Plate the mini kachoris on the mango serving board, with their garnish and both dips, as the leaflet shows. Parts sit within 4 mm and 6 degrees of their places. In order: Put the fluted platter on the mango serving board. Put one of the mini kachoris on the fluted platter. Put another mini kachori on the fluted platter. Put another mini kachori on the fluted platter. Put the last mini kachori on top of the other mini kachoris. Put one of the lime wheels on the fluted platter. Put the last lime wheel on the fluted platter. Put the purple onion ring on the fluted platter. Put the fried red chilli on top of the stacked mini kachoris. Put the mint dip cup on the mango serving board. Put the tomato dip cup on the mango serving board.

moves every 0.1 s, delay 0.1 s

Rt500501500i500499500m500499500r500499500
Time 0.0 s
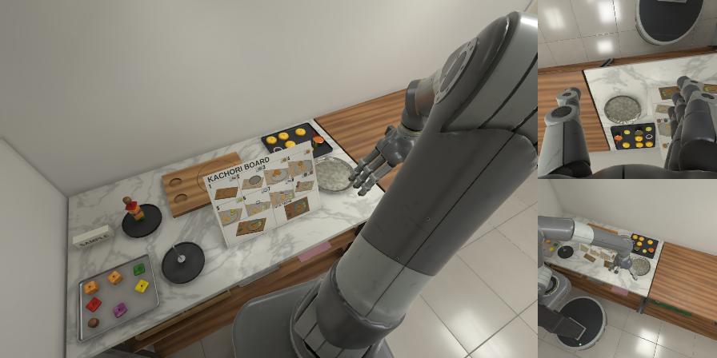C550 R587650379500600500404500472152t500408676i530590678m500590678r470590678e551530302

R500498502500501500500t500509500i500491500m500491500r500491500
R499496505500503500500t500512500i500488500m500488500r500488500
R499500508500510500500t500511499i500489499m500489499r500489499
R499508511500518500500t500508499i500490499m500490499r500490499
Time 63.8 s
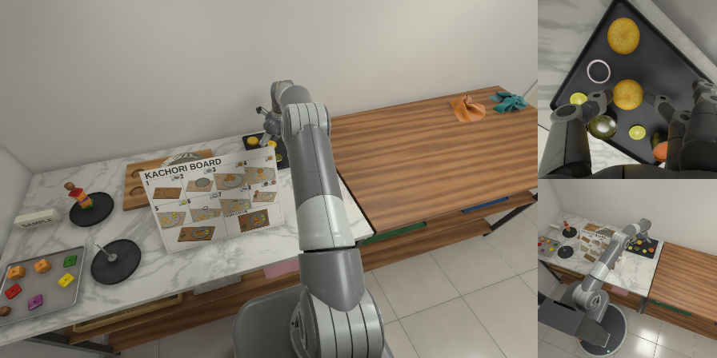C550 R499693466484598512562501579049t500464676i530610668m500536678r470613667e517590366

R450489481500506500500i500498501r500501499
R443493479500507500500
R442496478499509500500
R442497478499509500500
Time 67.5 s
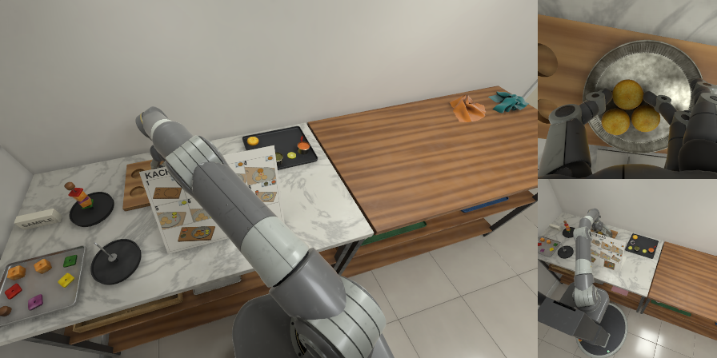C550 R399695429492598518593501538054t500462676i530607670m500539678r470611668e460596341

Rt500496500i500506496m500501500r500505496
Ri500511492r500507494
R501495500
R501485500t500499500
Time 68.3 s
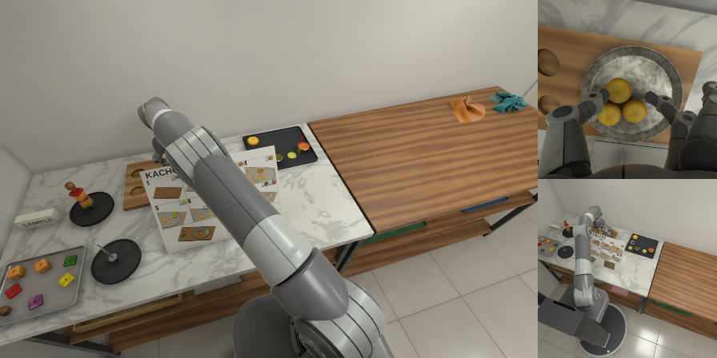C550 R405686433492598520593500537059t500458676i530621659m500540678r470613666e463590341

R552494529503505499500
R555497531504505499500r500505496
R556499532505505499500r500505496
R557499531505506499500r500503497
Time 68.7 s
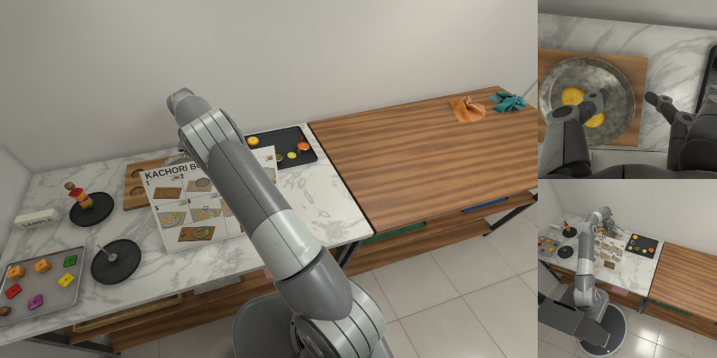C550 R429684446494597526595498530059t500458676i530624657m500540678r470623659e471582344

R556499531505506499500
R555499531505506499500r500502498
R556500531505506499500
R556499532505506499500e523502514
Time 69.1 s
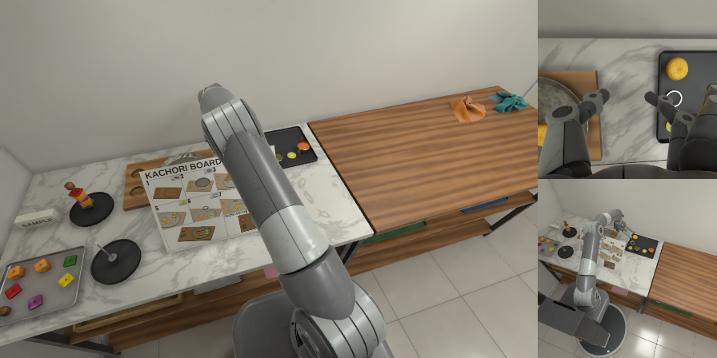C550 R454684460498594533598495521059t500458676i530624657m500540678r470622659e480580349

R556500531505506499500e523505515
R553501530505506499500e521507514
R547502527504505498500
R540502522503503499500
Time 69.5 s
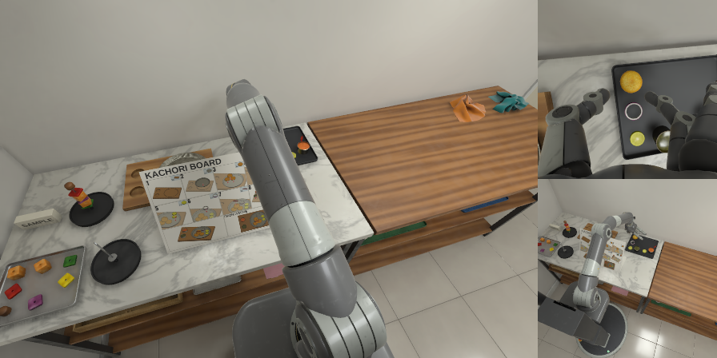C550 R478684474503592539599492511059t500458676i530624657m500540678r470623659e490582356

R530506516502502499500
R518508510
R508509505501501500500
R502505502
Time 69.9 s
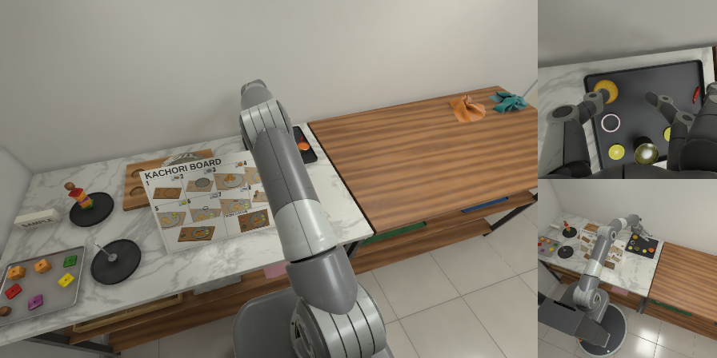C550 R489687480505591541599491509059t500458676i530624657m500540678r470623659e496587360

R500502500
hold
hold
hold
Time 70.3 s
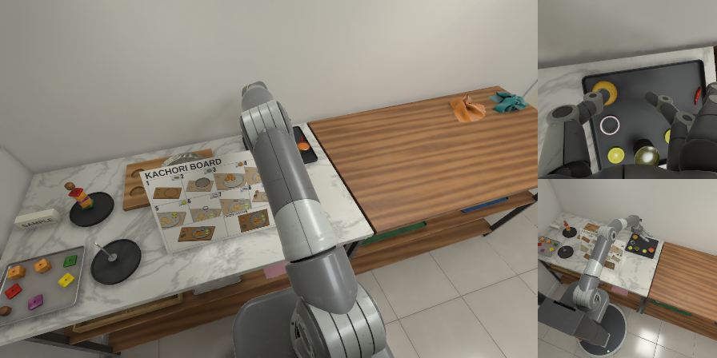C550 R489688480505591541599491508059t500458676i530624657m500540678r470623659e496588361

hold
R500507499t500496500m500504500
R500513499
R500515500
R500512500
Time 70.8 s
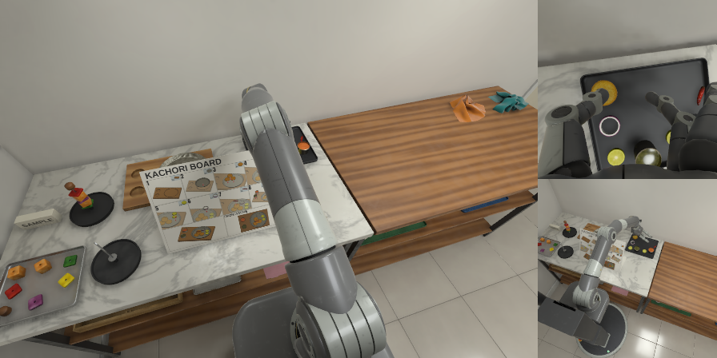C550 R489691480505591541599491508064t500455676i530624657m500543678r470623659e496589361

R500509500
R500506500
hold
R501505500
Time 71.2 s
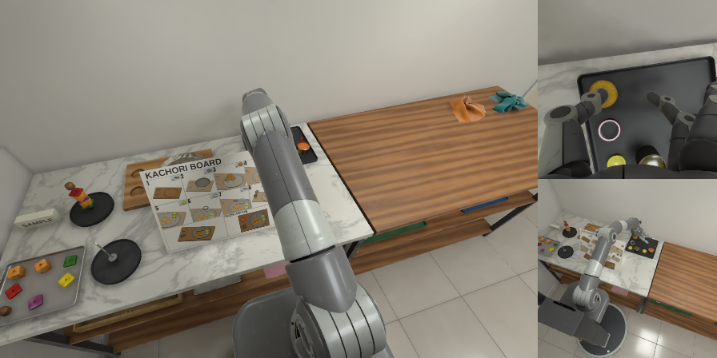C550 R489694481504591542599492508066t500455676i530624657m500544678r470623659e496591362

R502505499
R505505499t500498500
R507505499
R509505498
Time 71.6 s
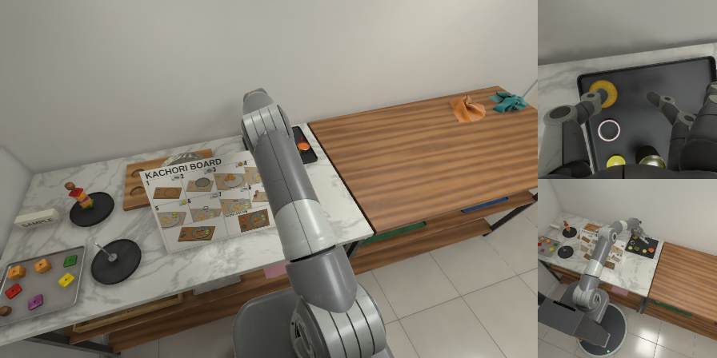C550 R490694480504591542599492508067t500453676i530624657m500544678r470623659e497591362

R511505498
R512504498
R511504498t500502501
R509504498
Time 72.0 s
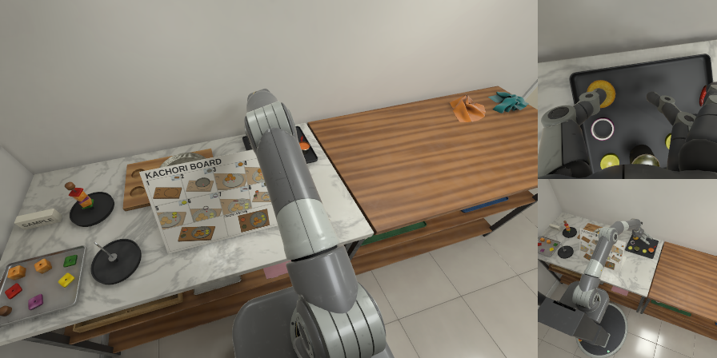C550 R494694480504591542599492508069t500451676i530624657m500544678r470623659e499589362

R507504499t500503501
R506504499t500503500
Rt500503500
Rt500503500
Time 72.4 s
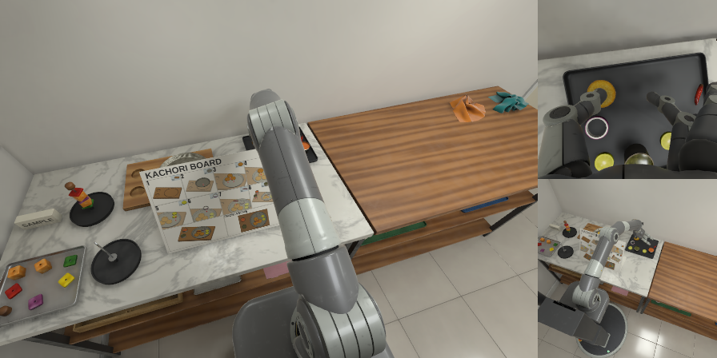C550 R496694480504591542599492508068t500453676i530624657m500544678r470623659e500588362

R501499499
R499494499499501499500
R491493500497502501500t500501500
R482495500495503503500t500499500
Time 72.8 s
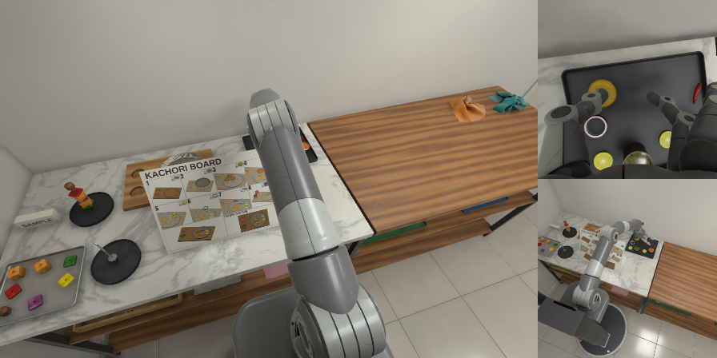C550 R496693479504591541599492507066t500455676i530624657m500544678r470623659e500588362

R479500500493504504500
R479501500493505504500
R484501500495504504500t500499500
R488501499497502503500
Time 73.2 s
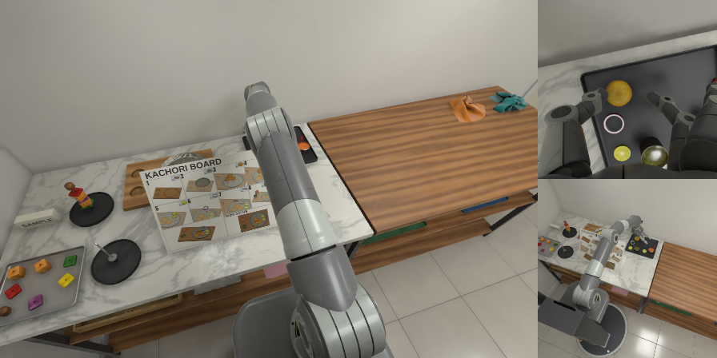C550 R488693479502595532600498502066t500455676i530624657m500544678r470623659e498595364

R494500499
R497500500
hold
hold
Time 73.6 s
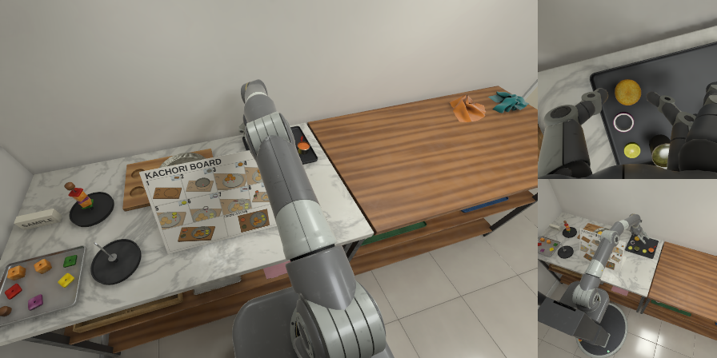C550 R484693479500596530600500500066t500454676i530624657m500544678r470623659e498598364

R500500500
hold
R500501500
R501505500500497500500
R502510500500493500500
R503512500500492501500
